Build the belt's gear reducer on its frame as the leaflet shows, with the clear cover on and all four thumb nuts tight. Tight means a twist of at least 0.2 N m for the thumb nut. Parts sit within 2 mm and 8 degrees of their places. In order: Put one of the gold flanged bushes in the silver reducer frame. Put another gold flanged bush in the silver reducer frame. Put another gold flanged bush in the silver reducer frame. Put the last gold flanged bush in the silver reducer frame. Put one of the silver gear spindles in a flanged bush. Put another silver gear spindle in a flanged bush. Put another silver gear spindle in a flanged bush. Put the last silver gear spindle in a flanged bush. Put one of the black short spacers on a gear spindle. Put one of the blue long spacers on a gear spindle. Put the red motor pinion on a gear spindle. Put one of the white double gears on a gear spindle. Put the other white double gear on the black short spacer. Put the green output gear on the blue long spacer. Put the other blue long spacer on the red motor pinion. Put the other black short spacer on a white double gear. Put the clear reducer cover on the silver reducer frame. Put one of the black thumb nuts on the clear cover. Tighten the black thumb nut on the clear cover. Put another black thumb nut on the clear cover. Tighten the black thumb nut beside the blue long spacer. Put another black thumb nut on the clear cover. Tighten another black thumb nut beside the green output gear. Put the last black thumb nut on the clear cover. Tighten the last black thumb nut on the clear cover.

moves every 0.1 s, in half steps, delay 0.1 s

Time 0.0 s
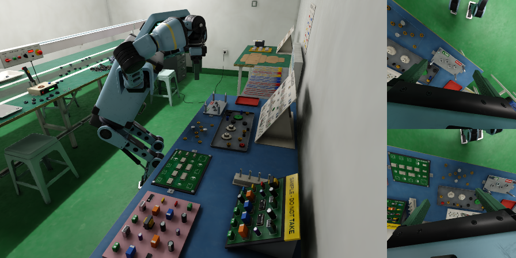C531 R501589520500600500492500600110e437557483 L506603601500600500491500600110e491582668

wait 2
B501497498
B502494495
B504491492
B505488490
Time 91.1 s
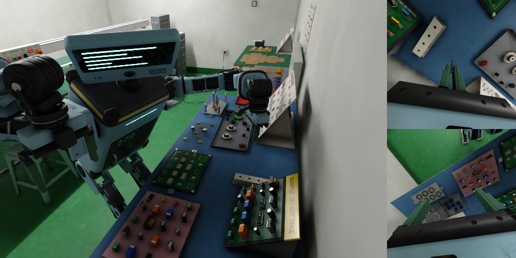C531 R431589350500600500558500581110e359557363 L558635460501600500479501598006e545598537

L473502607500482502500
L475502607500482502500
L477502609500482502500
L479500609502482502500
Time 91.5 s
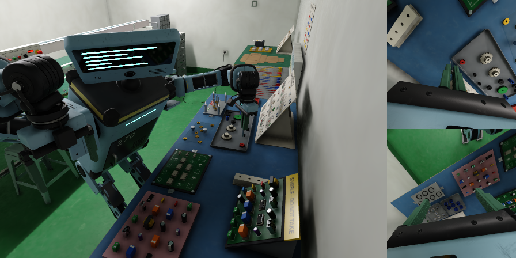C531 R431589350500600500558500581110e359557363 L552635483500600499467501594006e539600560

L481500609502482502500
L481502609500482500500
L483502608500482500500
L483500608500482502500
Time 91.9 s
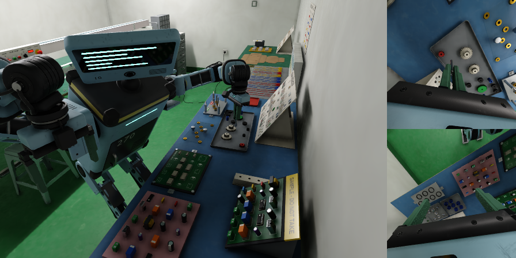C531 R431589350500600500558500581110e359557363 L548635507501600499454501589006e526602581

L483500606500482502500
L483500606502482500500
L481500607502480500500
L481500607500480500500e408514558
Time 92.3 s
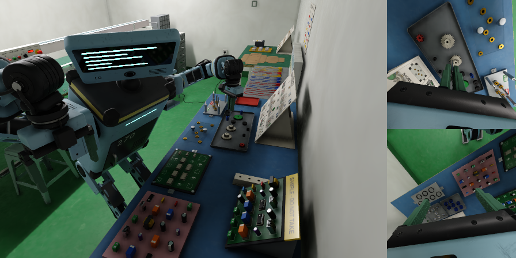C531 R431589350500600500558500581110e359557363 L543635531500600500442500582006e507604597

L481500607500484502500e403506551
L479500607500484502500e396484543
L477500607502484500500e389466536
L477500605502484500500e388452526
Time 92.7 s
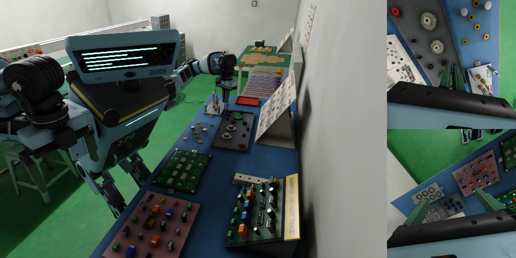C531 R431589350500600500558500581110e359557363 L539635554500600499432500573006e483601607

L479500605500484500500e393440513
L479500605500482500500e402446504
L477502605500482500500
L479508601502482500500
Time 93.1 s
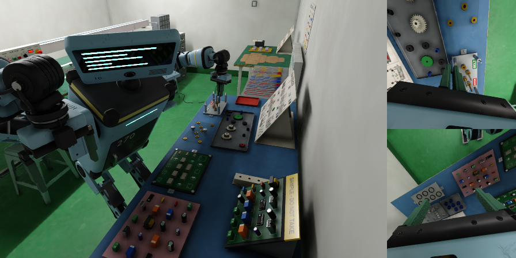C531 R431589350500600500558500581110e359557363 L533635577500600500423500564006e462591609

L484534576502488500500
L491562543500494500500
L496566519e488518501
L498554504e494518503
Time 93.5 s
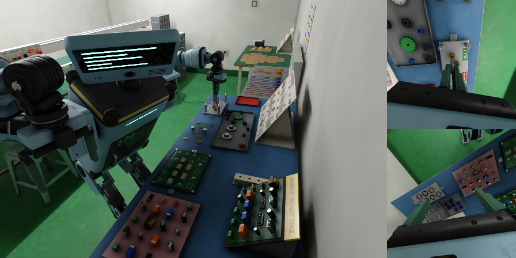C531 R431589350500600500558500581110e359557363 L530645592499600499418500557006e455594609

L500534500
L500518500
L500508500
hold
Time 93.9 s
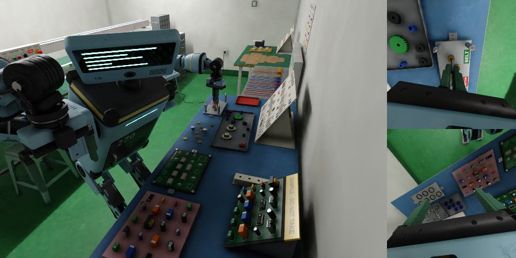C531 R431588350500600500558500581110e359557363 L530651592500600500418500557006e455595609

L500500498
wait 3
L500502500
L502506502
L502508502
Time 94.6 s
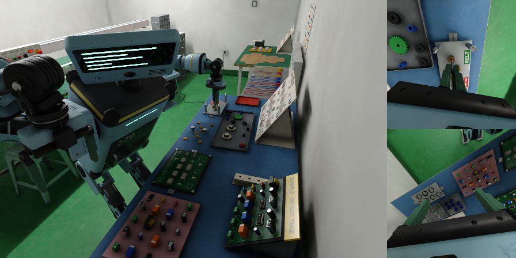C531 R431589350500600500558500581110e359557363 L530652592500600500418500557006e455595609

L502510500
L502510500
L500510500
L500510500
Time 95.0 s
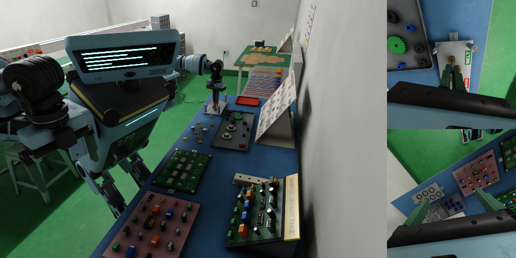C531 R431589350500600500558500581110e359557363 L530654592500600500418500557006e456595609

L500510500
L500510500
L500510500
L500510500
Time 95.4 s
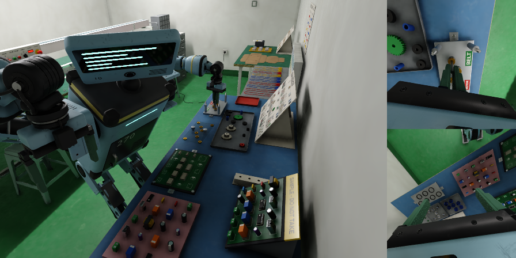C531 R431589350500600500558500581110e359557363 L530656592500600500418500557006e456595609

L500508500
L500506500
hold
hold
L500500500
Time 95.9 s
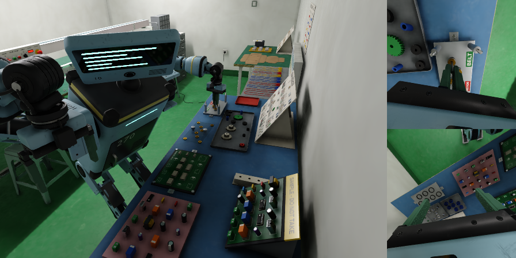C531 R431589350500600500558500581110e359557363 L530657592500600500418500557006e456596609

hold
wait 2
L500500500500500500515
L500500500500500500508
hold
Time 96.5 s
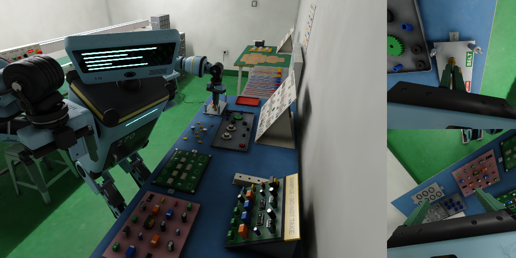C531 R431589350500600500558500581110e359557363 L530657592500600500418500558012e456596609

L500494500
L500486500
L502466496
L507446489
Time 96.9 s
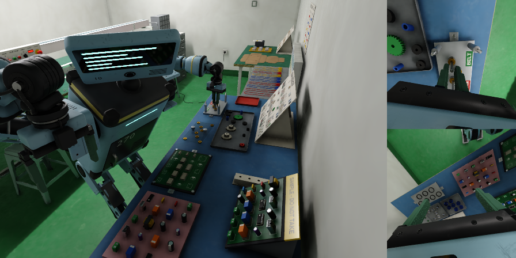C531 R431589350500600500558500581110e359557363 L530655592500600500418500558014e456594609

L514450478500510500500
L524468465500524500500e534502502
L533484450500532500500e547508503
L538496442500534500500e558506500
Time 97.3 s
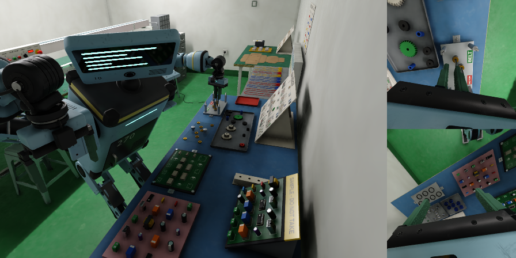C531 R431588350500600500558500581110e359557363 L534646586500600500425500567014e463594609

L540500437500536500500e564506497
L540500437500536500503e566510495
L540500439500536500500
L538500442500536500500
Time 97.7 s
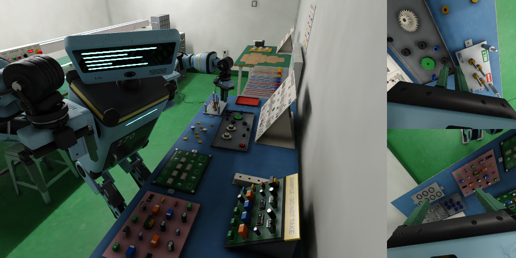C531 R431589350500600500558500581110e359557363 L543645572500600500446500584017e477595608

L536500444500534500500
L538500444500534500505
L538500442500536500500
L538500442500536498500
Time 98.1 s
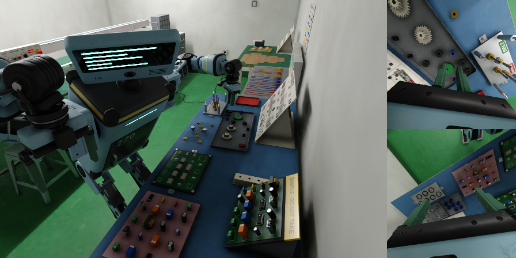C531 R431589350500600500558500581110e359557363 L551645562499600500467499594022e488597605

L538502442500534498500
L538500442498534500500
L540500439498536500500
L542502437500536500500
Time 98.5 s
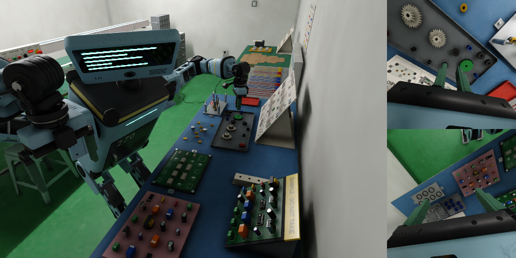C531 R431589350500600500558500581110e359557363 L560645547500600500497500600022e506601598

L536508444502534500500
L531516452500534500500
L524536463500524498500
L517558472500512498500
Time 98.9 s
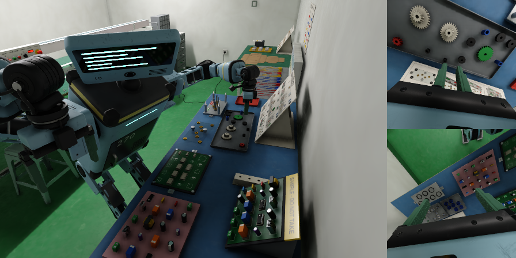C531 R431589350500600500558500581110e359557363 L568648535500600500523500597022e517605590

L510562485
L505552493
L500534498
L500518500
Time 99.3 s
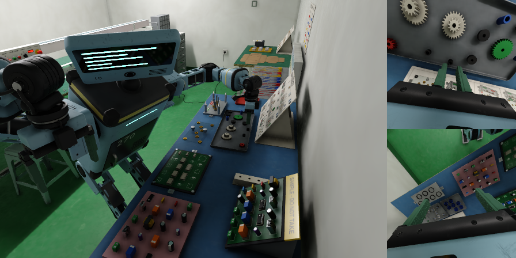C531 R431589350500600500558500581110e359557363 L570660532500600500526500597022e518607589

L500508500
hold
hold
hold
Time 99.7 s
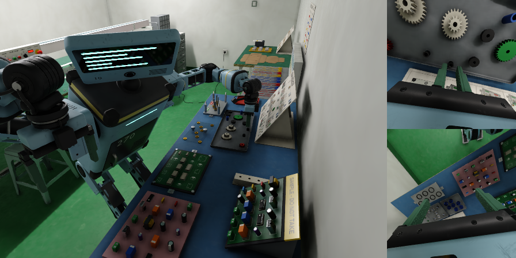C531 R431589350500600500558500581110e359557363 L570662532500600500526500597022e518607589

hold
L502506500
L502514500
L502524498
L504530498
L502526500
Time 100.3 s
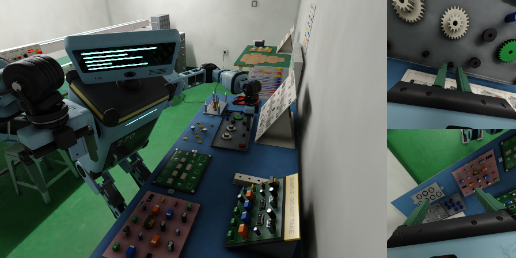C531 R431589350500600500558500581110e359557363 L571666532500600500526500597022e519607588

L500518500
L500510500
hold
hold
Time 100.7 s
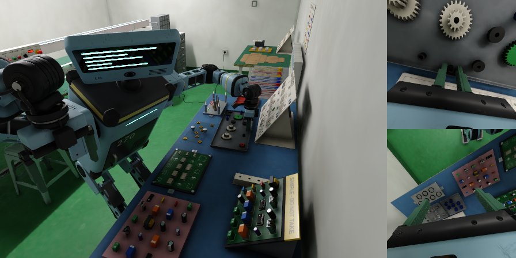C531 R431589350500600500558500581110e359557363 L571669532500600500526500597022e519608588

L500500500500500500478
hold
hold
hold
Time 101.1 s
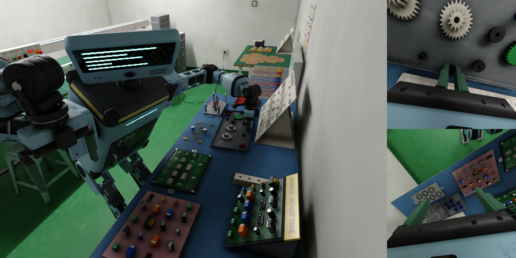C531 R431589350500600500558500581110e359557363 L571669532500600500526500597014e519608588

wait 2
L500488500
L500474500
L500454500
L498434502
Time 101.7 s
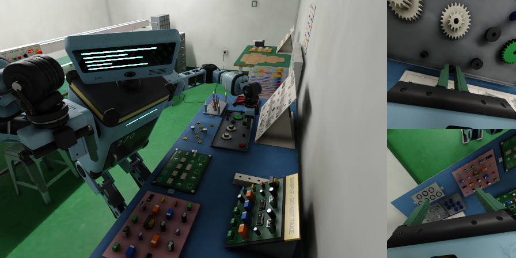C531 R431589350500600500558500581110e359557363 L571664532500600500526500597014e519607589

L491418513500498500500
L485416526500494500500
L476436541500482502500
L468464554500470502500e457484535
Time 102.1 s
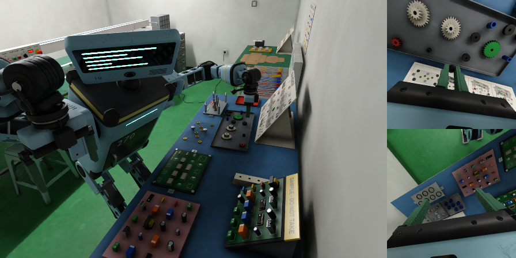C531 R431589350500600500558500581110e359557363 L568647537500600500519500598014e514604592

L461484567500466500500e435484547
L456496575500464500500e426482546
L454500577500464502500
L454502577500464502500
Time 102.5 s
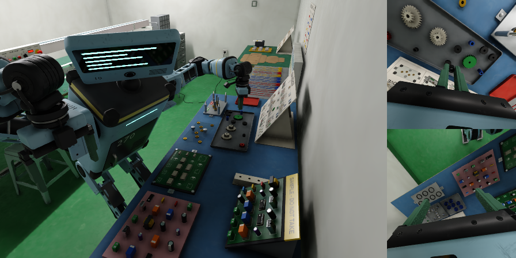C531 R431588350500600500558500581110e359557363 L558645553500600500492500600014e499599601

L456500575500464500500
L455500573500464500500
L455500573500464500500e424490520
L455500573500464500500e423494516
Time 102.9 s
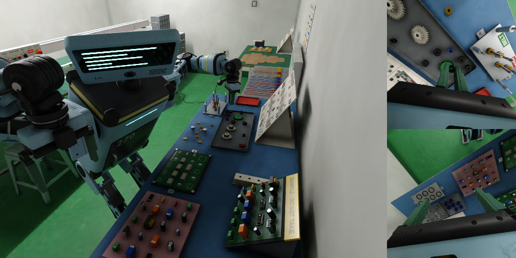C531 R431589350500600500558500581110e359557363 L548645569500600500465500594014e481596607

L455500573500466500500e425492512
L456500575500466500500e428492508
L456500577500464500500e428492504
L454500577500464502500e432494501
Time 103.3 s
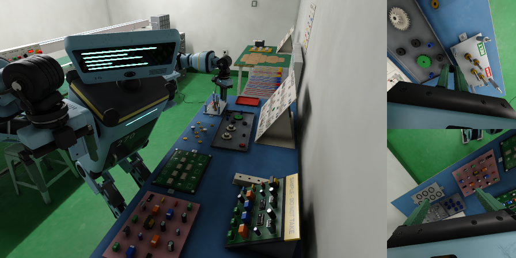C531 R431589350500600500558500581110e359557363 L538645586501600500441501581014e464594609

L457500573500466502500e439496498
L462504562502470500500e449500497
L473512545502478500500e466502498
L485518528500488500500e480500498
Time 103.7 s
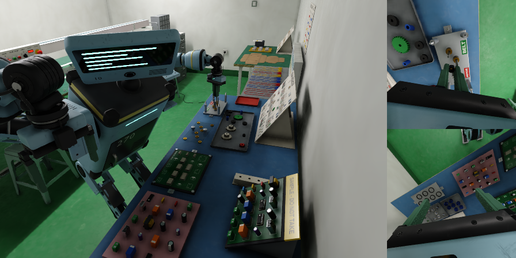C531 R431588350500600500558500581110e359557363 L529646599500600500425500566014e453594608

L494518515500494500500e492502499
L497512506
hold
hold
